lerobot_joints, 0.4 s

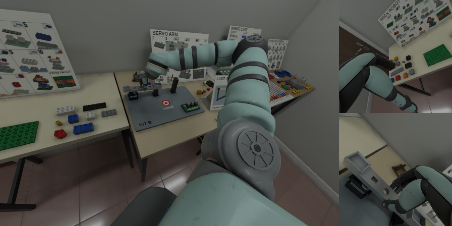R joints 112 96 -111 116 -138 60 -114, 545 -380 880, 4 4 -100, 93 -37 2, 23, tips 13 18 104, 19 53 105, 4 54 105. L joints 106 89 -54 118 123 -107 90, 492 252 1102, 0 0 -100, -100 0 0, 81, tips 13 10 103, 18 -89 104, 3 -90 105. Torso joints 154. Base. Head -49 41. Camera 175 -64 1260, 32 -57 -75, -73 -65 19
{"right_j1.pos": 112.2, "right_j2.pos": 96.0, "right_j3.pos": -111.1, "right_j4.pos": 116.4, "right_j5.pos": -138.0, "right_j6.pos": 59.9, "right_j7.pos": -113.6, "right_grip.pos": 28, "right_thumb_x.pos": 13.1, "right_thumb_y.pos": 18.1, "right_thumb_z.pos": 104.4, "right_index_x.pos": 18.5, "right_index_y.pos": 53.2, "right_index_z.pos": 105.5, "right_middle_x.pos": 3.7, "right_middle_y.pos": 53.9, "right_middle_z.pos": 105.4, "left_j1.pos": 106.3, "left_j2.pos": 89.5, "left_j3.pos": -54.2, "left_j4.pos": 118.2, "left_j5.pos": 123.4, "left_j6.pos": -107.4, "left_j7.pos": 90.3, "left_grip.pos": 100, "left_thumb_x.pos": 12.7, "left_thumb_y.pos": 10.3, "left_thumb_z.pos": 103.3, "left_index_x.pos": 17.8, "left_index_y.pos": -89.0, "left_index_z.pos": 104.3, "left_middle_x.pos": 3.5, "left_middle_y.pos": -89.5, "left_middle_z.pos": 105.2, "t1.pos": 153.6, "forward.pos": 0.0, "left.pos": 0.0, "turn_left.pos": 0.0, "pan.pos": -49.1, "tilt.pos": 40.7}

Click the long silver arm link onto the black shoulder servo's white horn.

{"right_j1.pos": 111.9, "right_j2.pos": 96.1, "right_j3.pos": -111.1, "right_j4.pos": 116.7, "right_j5.pos": -138.5, "right_j6.pos": 59.8, "right_j7.pos": -113.1, "right_grip.pos": 10, "right_thumb_x.pos": 15.0, "right_thumb_y.pos": 36.0, "right_thumb_z.pos": 99.6, "right_index_x.pos": 17.5, "right_index_y.pos": 41.5, "right_index_z.pos": 101.5, "right_middle_x.pos": 3.2, "right_middle_y.pos": 48.3, "right_middle_z.pos": 103.2, "left_j1.pos": 106.3, "left_j2.pos": 89.5, "left_j3.pos": -54.2, "left_j4.pos": 118.2, "left_j5.pos": 123.4, "left_j6.pos": -107.4, "left_j7.pos": 90.3, "left_grip.pos": 100, "left_thumb_x.pos": 12.7, "left_thumb_y.pos": 10.3, "left_thumb_z.pos": 103.3, "left_index_x.pos": 17.8, "left_index_y.pos": -89.0, "left_index_z.pos": 104.3, "left_middle_x.pos": 3.5, "left_middle_y.pos": -89.5, "left_middle_z.pos": 105.2, "t1.pos": 153.6, "forward.pos": 0.0, "left.pos": 0.2, "turn_left.pos": 0.0, "pan.pos": -49.1, "tilt.pos": 40.7}
